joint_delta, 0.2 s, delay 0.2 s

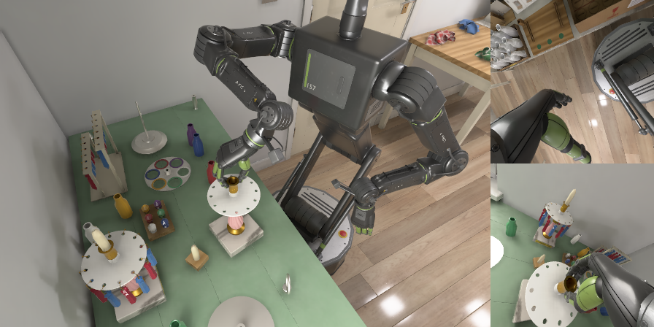R joints 105 4 -102 89 73 -98 119, 501 11 1024, 0 -1 -100, 81 -59 1, 21, tips 12 29 124, 24 66 125, 6 64 125, -11 43 56, -22 42 50. L joints -32 31 -14 125 15 -102 33, 85 269 698, -78 7 -62, -62 -19 76, 96, tips 15 12 123, 21 -106 124, 4 -106 125, -13 -107 122, -28 -104 102. Torso joints 430. Base. Camera 830 400 1630, -48 -49 -73, -71 70 -1

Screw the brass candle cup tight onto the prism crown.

R501486498479515484526485t515536483i496480492m499484493r500500500l500500500 L500500499497499503500500 T501 B500500500
